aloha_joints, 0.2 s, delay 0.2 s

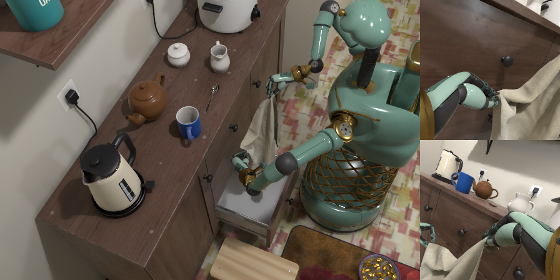R joints 132 16 68 133 38 60 -39, 363 76 763, 28 52 -81, 90 15 41, 0, tips 12 34 106, 17 41 105, 2 39 106. L joints 117 58 -4 87 -118 58 90, 394 264 594, 5 -85 -53, -99 1 -11, 0, tips 13 -34 105, 19 -42 105, 4 -38 105. Torso joints 378. Camera 16 1059 2068, 30 -46 -84, -90 -42 -10
[2.048, 1.008, -0.078, 1.513, -2.052, 1.015, 1.570, 0.00, 0.013, -0.034, 0.105, 0.019, -0.042, 0.105, 0.004, -0.038, 0.105, 2.300, 0.283, 1.192, 2.325, 0.669, 1.051, -0.683, 0.00, 0.012, 0.034, 0.106, 0.017, 0.041, 0.105, 0.002, 0.039, 0.106, 0.378]

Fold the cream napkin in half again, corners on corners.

[2.485, 0.960, -0.349, 1.646, -2.181, 0.933, 1.499, 0.01, 0.013, -0.046, 0.101, 0.017, -0.036, 0.103, 0.004, -0.035, 0.103, 2.046, 0.395, 1.071, 2.361, 0.422, 0.987, -0.628, 0.00, 0.014, 0.049, 0.101, 0.016, 0.032, 0.101, 0.004, 0.034, 0.104, 0.379]
